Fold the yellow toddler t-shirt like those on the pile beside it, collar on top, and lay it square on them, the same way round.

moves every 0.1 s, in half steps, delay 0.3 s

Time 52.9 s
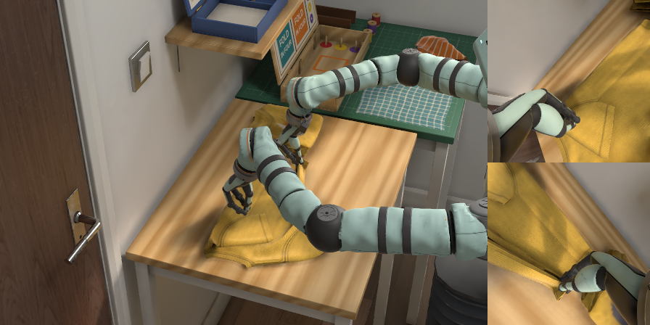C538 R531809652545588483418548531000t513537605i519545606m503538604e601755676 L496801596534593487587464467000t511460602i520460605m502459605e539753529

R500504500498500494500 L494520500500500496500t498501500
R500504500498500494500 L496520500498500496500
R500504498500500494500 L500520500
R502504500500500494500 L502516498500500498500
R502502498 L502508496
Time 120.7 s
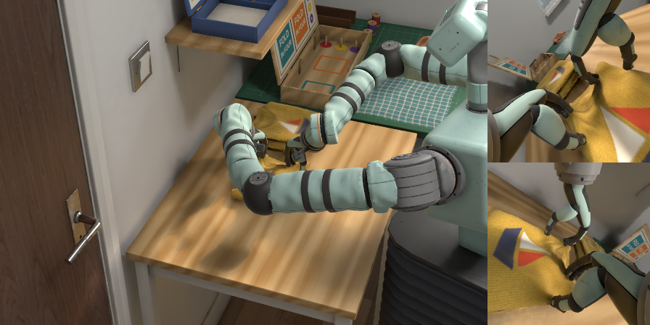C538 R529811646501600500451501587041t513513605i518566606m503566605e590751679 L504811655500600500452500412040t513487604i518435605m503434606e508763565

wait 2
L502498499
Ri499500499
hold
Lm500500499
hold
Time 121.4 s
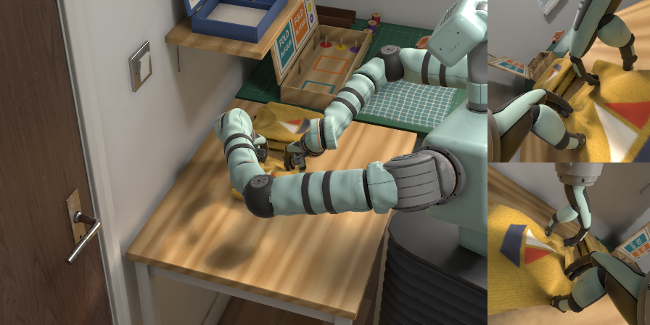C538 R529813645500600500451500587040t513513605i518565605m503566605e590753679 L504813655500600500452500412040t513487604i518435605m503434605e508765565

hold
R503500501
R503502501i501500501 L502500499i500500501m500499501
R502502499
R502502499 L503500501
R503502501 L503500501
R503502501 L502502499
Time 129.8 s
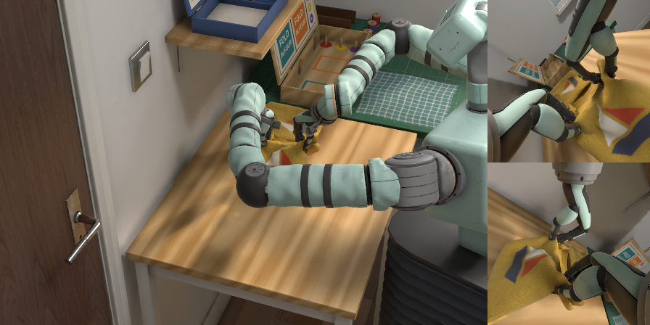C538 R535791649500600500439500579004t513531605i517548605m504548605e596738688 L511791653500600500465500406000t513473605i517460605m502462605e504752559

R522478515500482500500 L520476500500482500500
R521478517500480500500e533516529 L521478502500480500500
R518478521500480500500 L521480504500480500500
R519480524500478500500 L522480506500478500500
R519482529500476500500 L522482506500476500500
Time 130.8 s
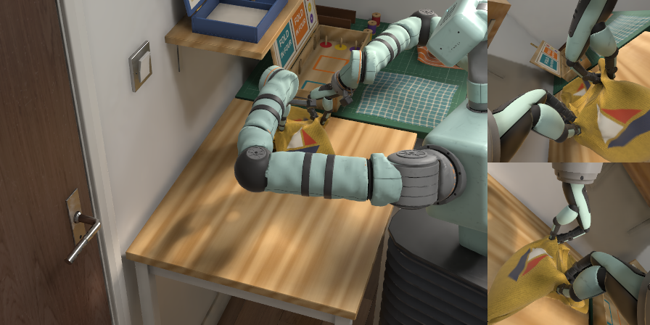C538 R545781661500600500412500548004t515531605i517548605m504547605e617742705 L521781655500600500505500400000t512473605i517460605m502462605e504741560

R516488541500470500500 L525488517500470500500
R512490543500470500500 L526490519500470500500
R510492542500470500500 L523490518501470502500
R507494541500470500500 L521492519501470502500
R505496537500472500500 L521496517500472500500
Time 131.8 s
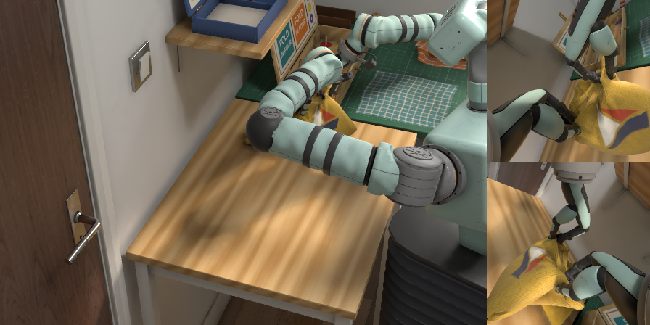C538 R550777684500600499400500495003t517532605i517548605m504546605e640749713 L533777666500600500557500418000t511472605i517461604m502462605e511731580

R494496531501478502500 L509496520501478502500
R491498530500478500500 L508498518501478502500
R491498528502478499500 L508496518500478500500
R490496526502480499500 L506498519500480500500
R489496525500482500500 L504496518500482500500
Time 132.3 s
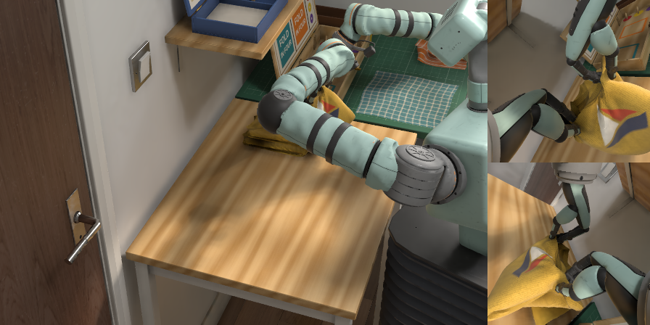C538 R548778694500600500404500472003t517532605i517548605m504546605e640751713 L535777672500600500574500433000t511472605i517461604m502462605e517727590

R490496522500484500500 L505496515502484499500
R492496521503484501500 L505496515503484501500
R491496519503486501500 L504498514501486502500
R492496517500488500500 L503496512500488500500
L501496506
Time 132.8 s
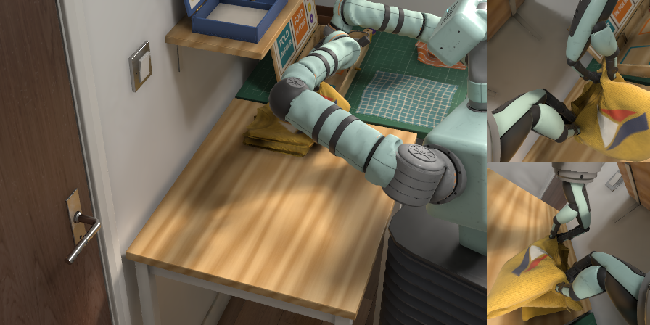C538 R545777701500600500410500456002t518532605i517548605m504546605e635752712 L536777678500600500585500447000t511472605i517461604m502462605e523725598

hold
L500496496
hold
hold
hold
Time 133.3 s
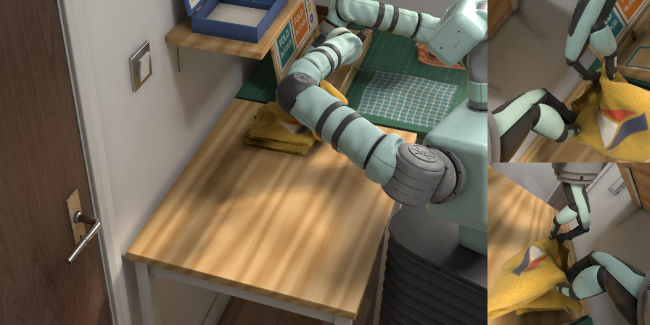C538 R544777704500600500413500451002t518532605i517548605m504545605e633752711 L536777680500600500588500452000t511472604i517461604m502462605e526725601

R498496496500498500500 L500498496
R498496495 L498498495
hold
hold
hold
hold
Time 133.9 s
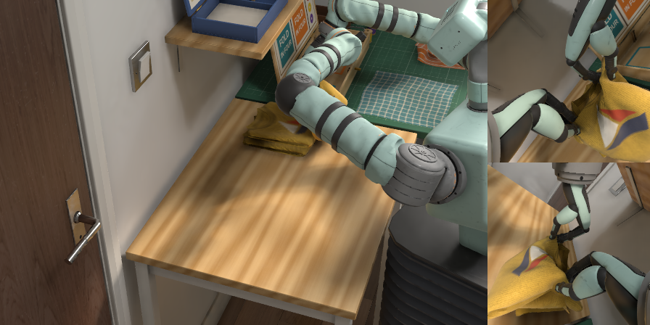C538 R543777703500600500413500450002t518532605i517548605m504545605e632752711 L536777680500600500588500452000t511472604i517461604m502462605e525725600

hold
L501496497500498500500
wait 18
R495498498 L495498498
R489500500 L488500499
R485502500 L486502498
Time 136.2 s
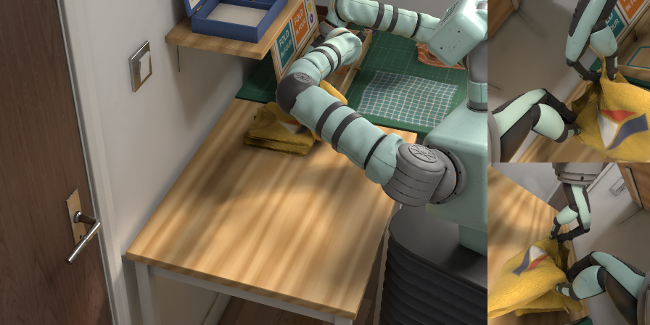C538 R543777703500600500413500450002t518532605i517548605m504545605e632752711 L536777680500600500588500452000t511472604i517461604m502462605e526725600

R485502500 L484504498
R483502501 L483504501
R483504501502502499500 L483504501
R483506501 L483506501
R481506502 L481508502
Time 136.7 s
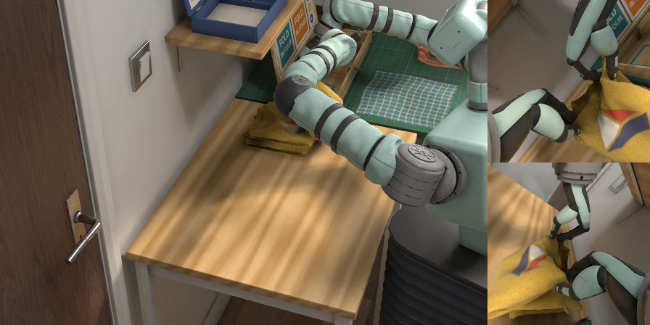C538 R539779704500600500413500450002t518532605i517548605m504545605e628753709 L532779681500600500588500453000t511472604i517461604m502462605e524727600

R481508502501500502500 L481510502
R482510504 L481510502
R482512504 L483512501
R482512504 L484514503
R484514503 L482516504
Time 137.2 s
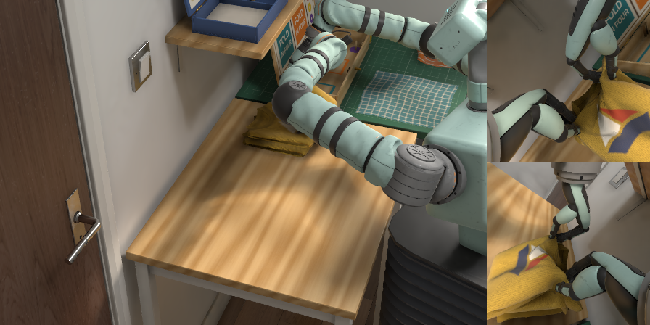C538 R534782706500600500413500451002t518532605i517548605m504545605e623754707 L527782682500600499588499452000t511472604i517461604m502462605e524730599

R484516503 L483516501
R484518503 L483518501
R486520502 L486518502
R487520501 L487518501
R490518502 L489518500
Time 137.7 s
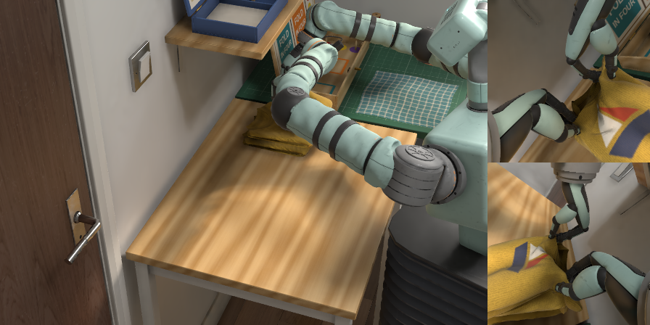C538 R529787707500600500413500451002t518532605i517548605m504545605e618755704 L522787684500600499588500452000t511472604i517461604m502462605e523734600

R491518500 L489518500
R491518500 L491518500
R491516500 L492518501
R493514499 L493516499
R496514500 L495514498
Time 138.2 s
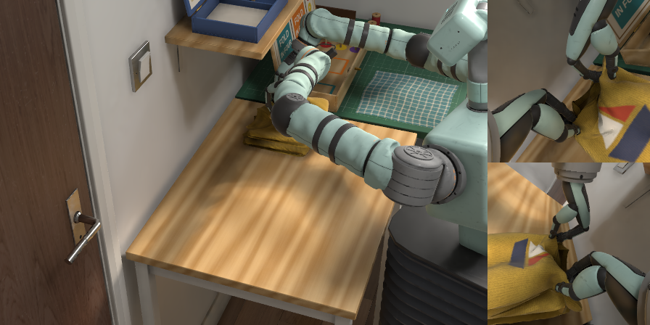C538 R525794709500600500413500451002t518532605i517548605m504545605e614757701 L518793685500600499588500452000t511472604i517461604m502462605e523739600

R497514499 L495514498
R497512499 L495512498
R497508499 L497508499
L499504498
R500498496
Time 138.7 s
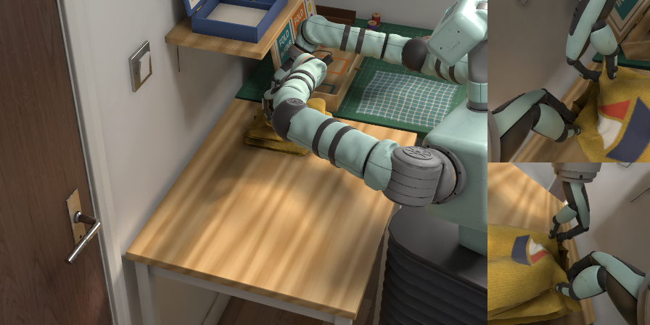C538 R523798709500600500413500451002t518532605i517548605m504545605e612759699 L516798685500600499588500453000t511472604i517461604m502462605e524742601

hold
hold
R509488496 L508488494501500502500
R515480494 L514480492
R518476492501500502500 L518476492501500502500
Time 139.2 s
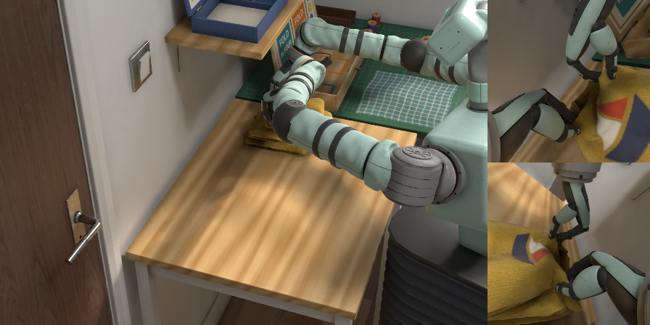C538 R523799709500600500413500451002t518532605i517548605m504545605e611759699 L516799685500600500588500452000t511472604i517461604m502462605e524742601

R520474491 L520474491e501480502
R522470490501500502500 L522470490501498502500
R524468490501500502500 L522468490
R524466490501500502500 L523468488501500502500
R526466489501500502500 L523466488502500504500
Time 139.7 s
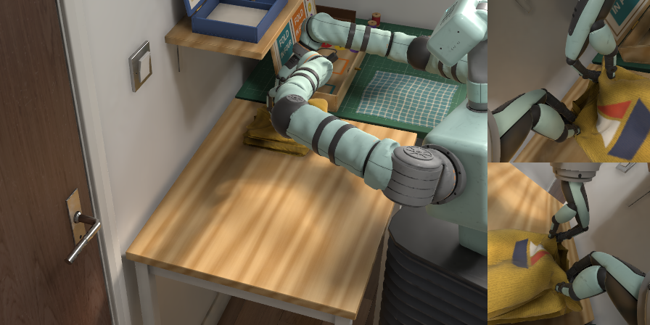C538 R527794708498600501413499451002t518532605i517548605m504545605e617759703 L521793684498600501588502453000t511472604i517461604m502462605e523737600

R526464489502500504500 L526464489502500504500
R526462489 L527462488
R527460488499498503500 L527460488501500502500
R527460488500498504500 L527460488502500504500
R527458488502500504500 L527460486500500504500
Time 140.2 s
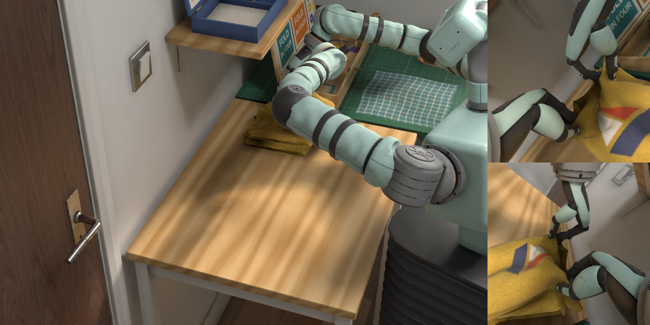C538 R535784705495600503413497451002t518532605i517548605m504545605e626757708 L528784681495600502588505453000t511472604i517461604m502462605e523731599

R527456486502500504500 L527458486500500504500
R528456485502500504500 L529458487502500504500
R529458487502500504500 L531458486502500504500
R529458487500500504500 L530456484502500505500
R528456485500500504500 L528456485502500505500
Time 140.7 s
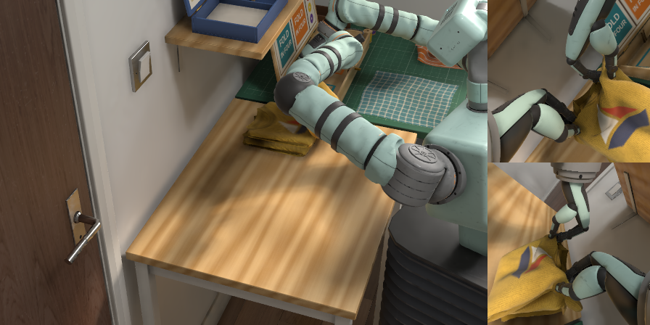C538 R542774703492600504413495451002t518532605i517548605m504545605e634753711 L535774679491600503588509453000t511472604i517461604m502462605e525723599

R528456485502500505500 L527458488502500504500
R527456488502498505500 L527458488500500504500
R524456490502498504500 L525458487501500506500
R519456489502500504500 L521458489502500505500
R518458490502500504500 L518458490502500504500
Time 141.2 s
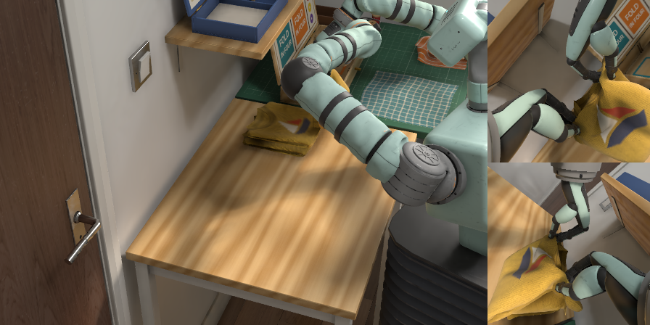C538 R549763700486599506413491451002t518532605i517548605m504545605e642748713 L542763676487599505587514453000t511472604i517461604m502462605e529713599

R516458491501500506500 L516458491502500504500
R514458492502500505500 L514458492502500505500
R512460493502500504500 L512460493502500505500
R510460493502500504500 L510462493502500505500
R508462494502500505500 L510462493501500506500
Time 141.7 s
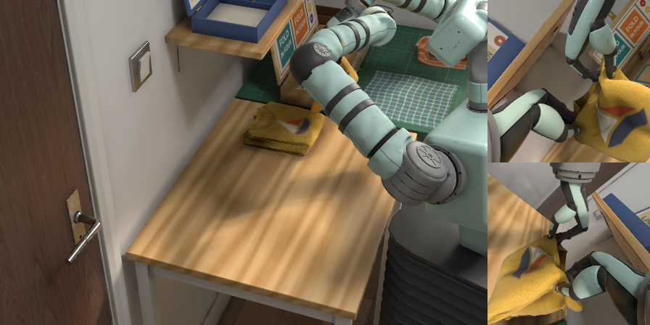C538 R554752698482598507414488451002t518532605i517548605m504545605e646743714 L547752674482598507586519453000t511472604i517461604m502462605e533704598

R508464494 L508464492
R508468494502500504500 L507468495502500504500
R505472496502500504500 L507472495502500505500
R505474496500500504500 L506474493
R502482495 L502484495501500502500
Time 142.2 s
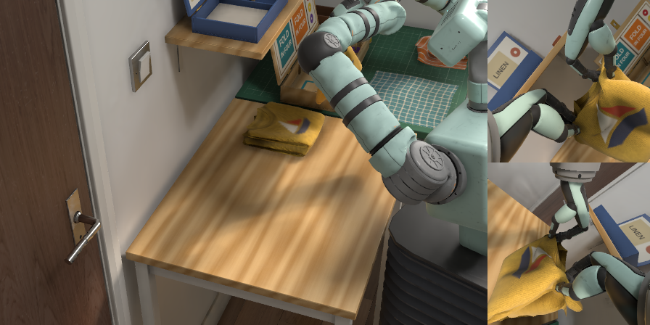C538 R556743697478597509414485451002t518532605i517549605m504545605e647738714 L549743673477597508585524454000t511472604i517461604m502462605e537698597

R500492496
hold
hold
hold
hold
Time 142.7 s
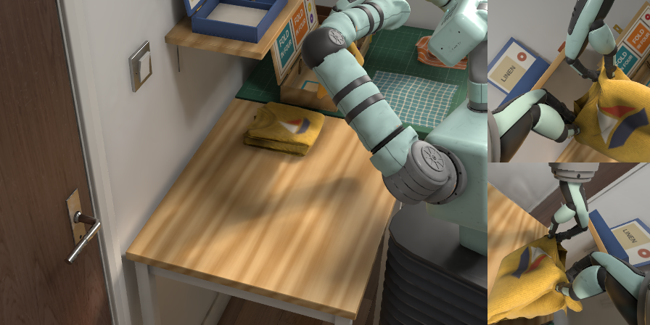C538 R556740697476597509415483451002t518532605i517549605m504545605e648737714 L550740673476597509585526454000t511472604i517461604m502462605e538697596

hold
hold
hold
hold
hold
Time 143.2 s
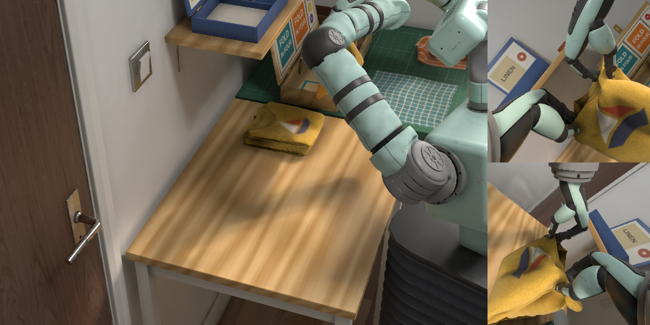C538 R556740697476597509415483451002t518532605i517549605m504545605e648737714 L550740673476597509585526454000t511472604i517461604m502462605e538697596

hold
hold
hold
hold
hold
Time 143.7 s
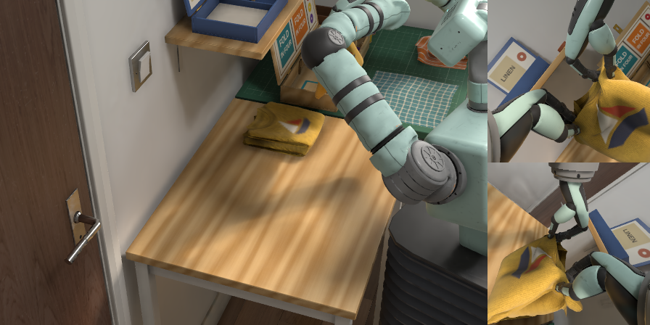C538 R556740697476597509415483451002t518532605i517549605m504545605e648737714 L550740673476597509585526454000t511472604i517461604m502462605e538697596

hold
hold
hold
hold
hold
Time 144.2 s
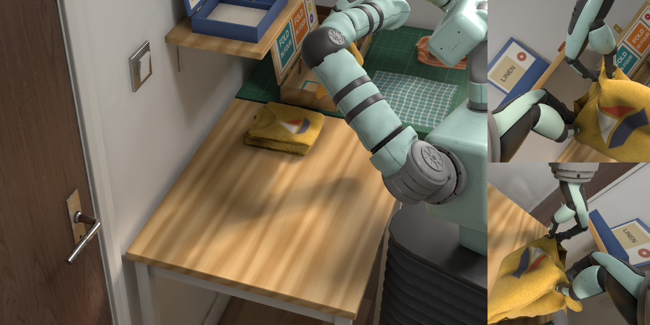C538 R556740697476597509415483451002t518532605i517549605m504545605e648737714 L550740673476597509585526454000t511472604i517461604m502462605e538697596

hold
R500496496 L500496496 B500498501
R499496494 L499496494 B500496502
L499496494 B499495503
R499498494501502502500 L498498494500502500500 B499494504
R498496490 L497496493 B499493505
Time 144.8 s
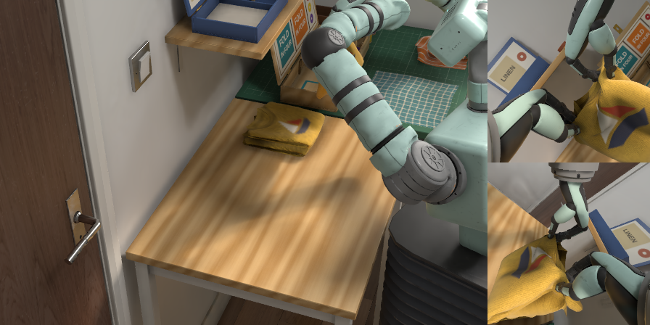C538 R556740697476597509415483450002t518532605i517549605m504545605e648737715 L549740673476597509585526454000t511472604i517461604m502462605e538696597

R496496491502502499500 L494496492502502499500 B499492506
R496496491502504499500 L493496490502504499500 B498490507
R496498491 L494498490e483514496 B498489508
R498496490500502500500 L494498492500502500500 B499488508
R496496491500504500500 L492496490500504500500 B499487509
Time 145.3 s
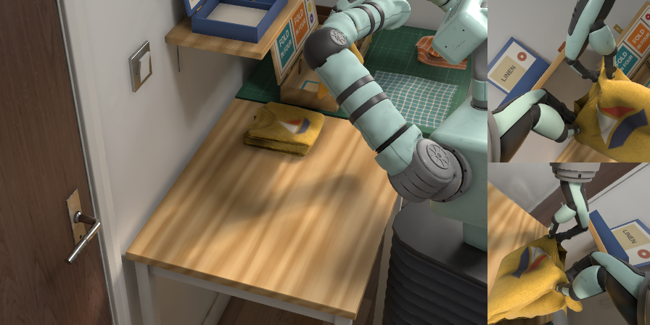C538 R556740697476597510415484450002t518532605i517549605m504545605e648737718 L550740673476597509585526454000t511472604i517461604m502462605e539697595

R496498491500504500500 L492498490500504500500 B498486510
R495496487500504500500 L491498488500504500500 B498486510
R497494486500504500500 L493496488500504500500 B498485510
R495496487500504500500 L491496486500504500500 B498484510
R495498487500504500500 L491496488500504500500 B497484511
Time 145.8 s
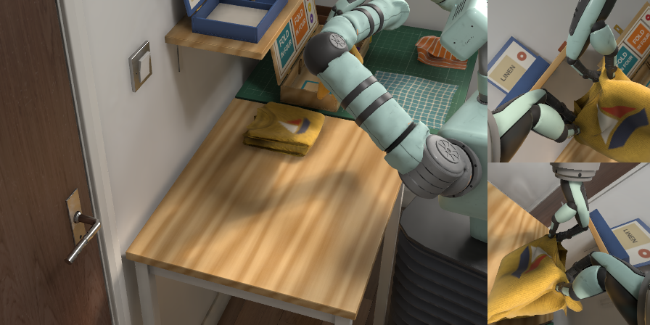C538 R556740697476597509415484450002t518532605i517549605m504545605e647736723 L549740673476597509585526454000t511472604i517461604m502462605e540699595

R493498487500504500500 L492496488500504500500 B497484511
R495496485501504502500 L491498486500504500500 B498484511
R495496485501504502500 L489498487500504500500 B498484512
R494496487500506500500 L490498489500504500500 B498484512
R494496487 L492496488500504500500 B498484511
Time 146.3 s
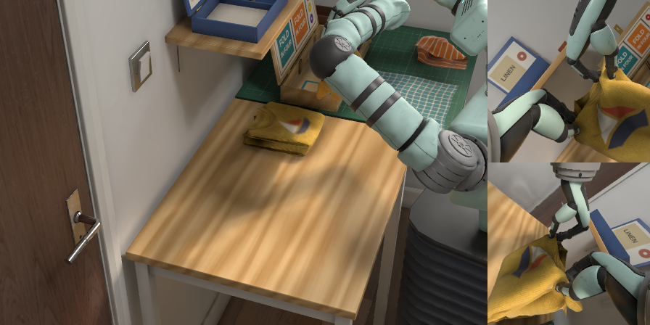C538 R556740697476597509415484450002t518532605i517549605m504545605e645735729 L550740673476597509585526454000t511472604i517461604m502462605e542700593

R495496489500504500500 L492496488500504500500 B498484511
R497496488500504500500 L493496490500504500500 B498485510
R496496487500504500500 L493496490500504500500 B498485510
R496496487500504500500 L492498488500504500500 B498486510
R497498488500504500500 L492498488500504500500 B498487509
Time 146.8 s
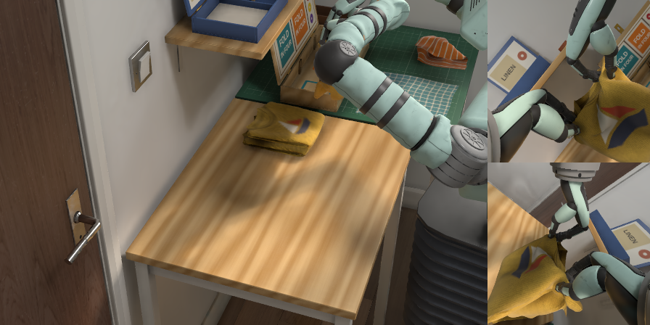C538 R556740697476597509415483450002t518532605i517549605m504545605e643734735 L549740673476597509585525454000t511472604i517461604m502462605e545701591

R495498489500504500500 L493496489501504502500 B498488508
R495496489 L494496491 B499489508
R498494490502502501500 L496498491500502500500 B499490507
R498496492 L496498491 B499491506
R498498492500502500500 L496496493500502500500 B499492505
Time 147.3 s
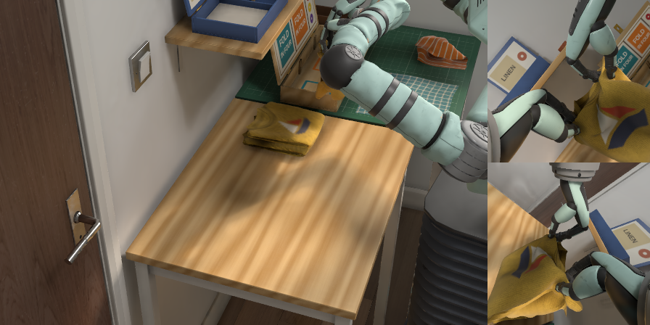C538 R556740697476597509415483450002t518532605i517549605m504545605e641733739 L549740673475596509585526454000t511472604i517461604m502462605e548703590

L498496492500502500500 B499494504
R501496494500502500500 L499496494500502500500 B499495504
L499496494 B499496503
R499496496
L501498496
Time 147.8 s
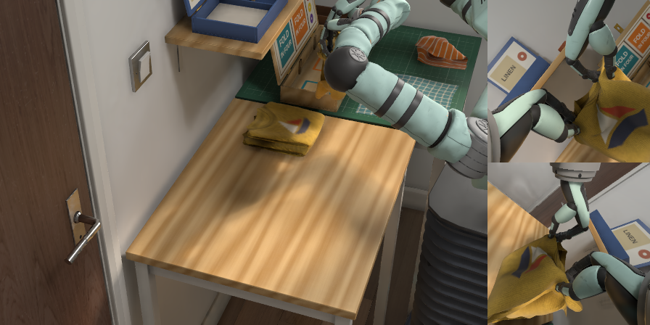C538 R556740697476597509415483450002t518532605i517549605m504545605e640733742 L550740673475597509585526454000t511472604i517461604m502462605e550704589

hold
hold
hold
hold
hold
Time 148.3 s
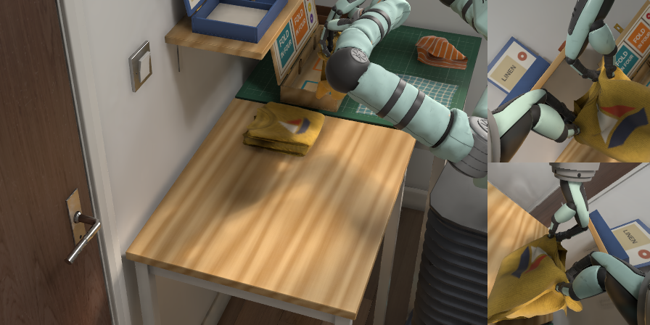C538 R556740697476597509415483450002t518532605i517549605m504545605e640733742 L549740673475597509585526454000t511472604i517461604m502462605e550704589

hold
hold
hold
hold
hold
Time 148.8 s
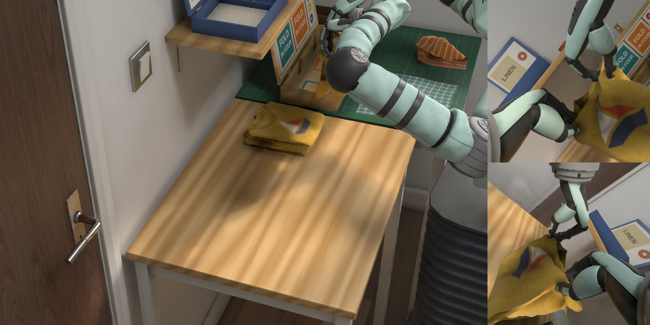C538 R556740697476597509415483450002t518532605i517549605m504545605e640733742 L549740673475597509585526454000t511472604i517461604m502462605e550704589

hold
hold
R496502499501500506500 L496502501503500505500
R492508502505500513500 L489506505505500513500
R490510502506500517500 L487510505506502517500
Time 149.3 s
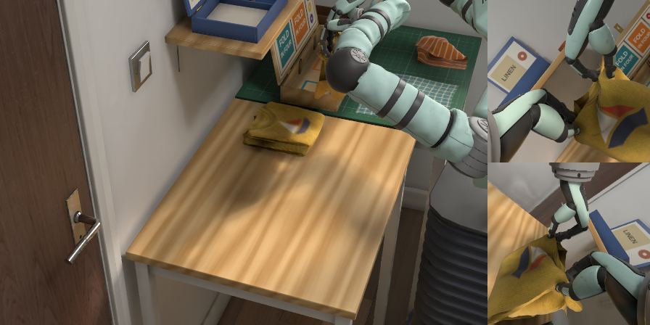C538 R556740697476597509415483450002t518532605i517549605m504545605e640733742 L549740673475597509585526454000t511472604i517461604m502462605e550704589

R489510505506500519500 L487514505508500517500
R487514505509500521500 L486516503508500519500
R484516503509500521500 L486516503509500523500
R484518503509500523500 L484520503507500523500
R485520505509500523500 L483524506507500523500
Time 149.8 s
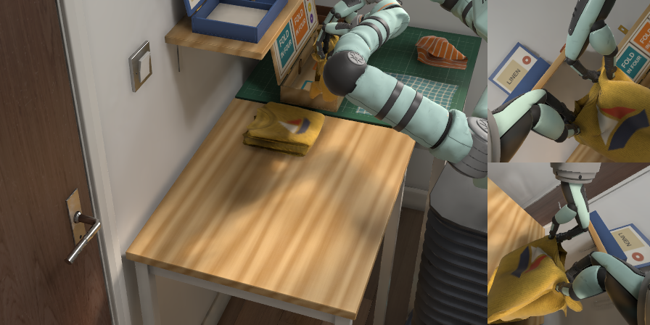C538 R553743698463592514418474449002t518532604i517549606m504546605e642739743 L546743675463592514581539456000t511472604i517461604m502462605e549707590

R485524505509500523500 L483526506509500523500
R483524506509500523500 L483526506509500523500
R483526506507500523500 L485526505509500523500
R485528505507500521500 L485528505509500521500
R485528505509500521500 L483530506508500519500
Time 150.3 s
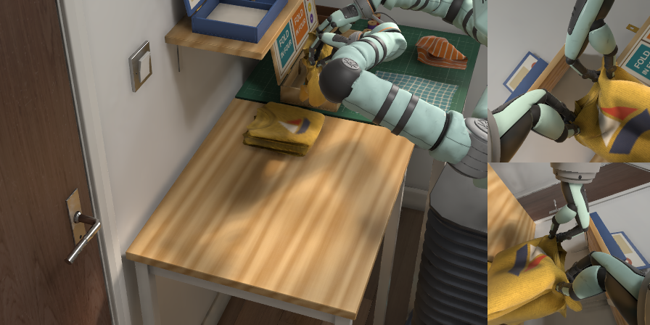C538 R547749701443579521425461446002t518533604i517549606m504546605e644751743 L539751677443579521569560460000t511472604i517461604m502462605e547714593

R484528503508500519500 L485530505506500519500
R486530503506500517500 L484530503506500519500
R487530505506502517500 L484530503508500517500
R487530505507502515500 L486530503505500515500
R488530503507500515500 L488532503505500513500e501526514
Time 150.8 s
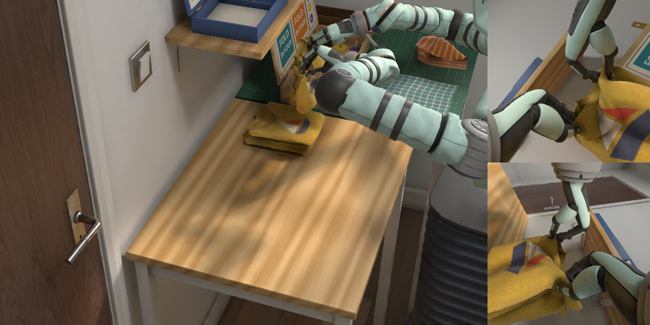C538 R542757703431567525433452443002t518533604i517549606m504546605e646764741 L535758679430567525558573464000t511471604i517461604m502462605e545723597

R488530503505500513500 L488530503505500513500
R490528502505500511500 L488528503505500511500e497536507
R490526502504500509500 L490526502504500509500e497542503
R492522502502500510500 L492524500504500507500e498540502
R494520501502500508500 L494520501504500507500e500532502
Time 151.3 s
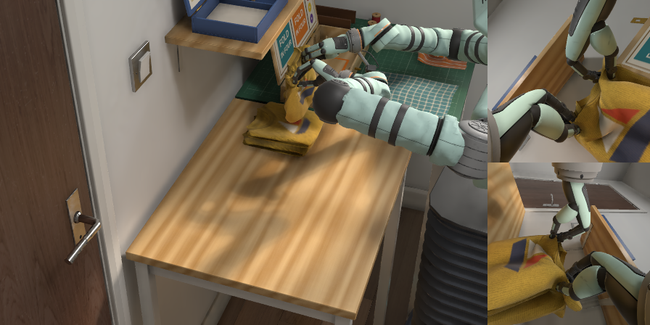C538 R538765705422556529439447441002t518533604i517549606m504546605e648776737 L530767681422556528547582468000t511471604i517461605m502462605e545732600

R496518499503500505500 L496518501501502506500e500528502
R498508498 L498510498
hold
R502496498
hold
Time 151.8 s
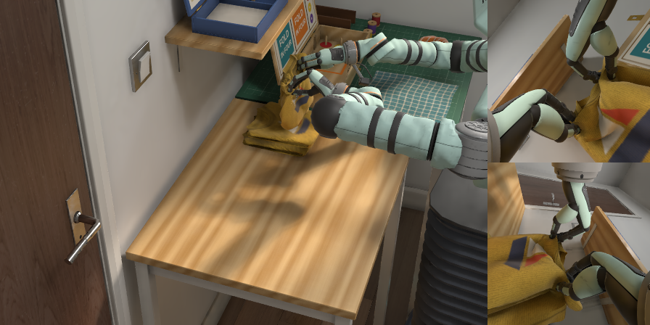C538 R536772706419550530443444439002t518533604i517549606m504546605e649782734 L528774682419550530542585469000t511471604i517461605m502462605e545740600

hold
hold
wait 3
R505506497 L505506497502498500500
R509516494498500498500 L509516494e500530498
R511520494 L513520493500500498500e499538494
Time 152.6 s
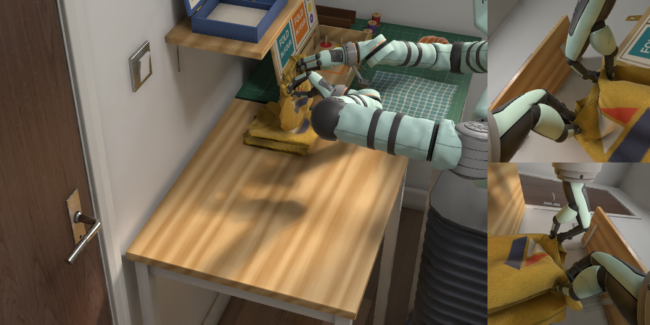C538 R536772706419550530443444439002t518533604i517549606m504546605e649782734 L528774682419550530542585469000t511471604i517461605m502462605e545740600

R511522494499500496500 L513522493499500496500
R515524493499500494500 L515524493499500496500
R517526492499500494500 L517526492499500496500
R519526492497500495500 L521526491499500494500
R520524489497500495500 L523524491496500493500
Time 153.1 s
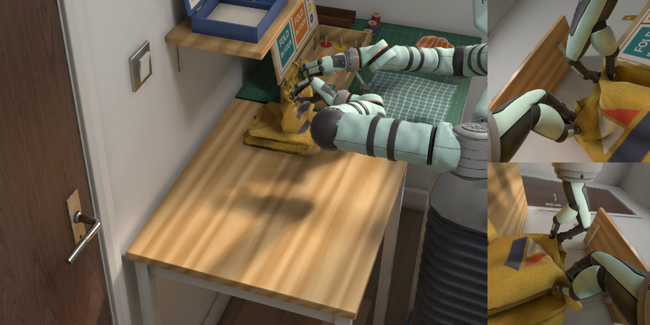C538 R538778705420552530442445440002t518533604i517549606m504546605e652785733 L530779681420552529544584470000t511471604i517461605m502462605e545748599

R524522489498500492500 L524522489496500493500
R528520488498500490500 L528520488498500490500
R532518487495500489500 L532518487497500488500e504536491
R534516486495500489500 L534516486495500489500
R535516484495500487500 L535516484495500489500
